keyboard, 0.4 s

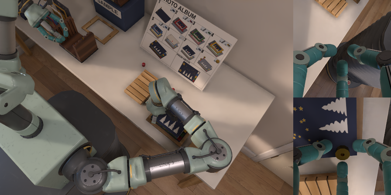R 66 945 358, 0 100 0, -97 0 -26, 35, tips 0 -25 147, 22 13 147, -22 13 146. L -326 722 603, 66 67 -34, 26 -63 -73, 19, tips 0 18 147, 15 -9 147, -15 -9 147. Base. Camera 1802, 2 91 42, 100 -2 0

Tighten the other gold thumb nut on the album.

R> x10 thumb 0 5 0 index -5 -3 1 middle 3 -2 1
